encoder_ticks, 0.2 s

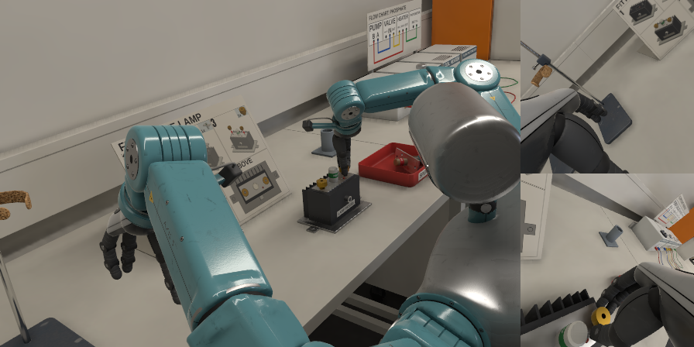R joints 150 39 -117 100 87 -101 109, 574 -287 107, 0 0 -100, 51 -86 0, 22, tips 12 26 125, 23 63 125, 7 64 125. L joints 38 119 18 107 117 -81 23, 429 398 232, 0 0 -100, -100 0 0, 96, tips 15 12 123, 21 -106 124, 4 -106 125. Torso joints 140. Base. Camera -79 705 603, 63 -67 -39, -75 -65 -10
3759,2489,716,3180,3044,897,3286,22,12,26,125,23,63,125,7,64,125,2481,3407,2247,3261,3379,1121,2312,96,15,12,123,21,-106,124,4,-106,125,140,0,0,2048

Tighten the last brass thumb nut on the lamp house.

3765,2601,751,3267,2987,1027,3023,15,15,34,123,23,61,124,6,62,124,2481,3407,2247,3261,3379,1121,2312,96,15,12,123,21,-106,124,4,-106,125,140,0,0,2048
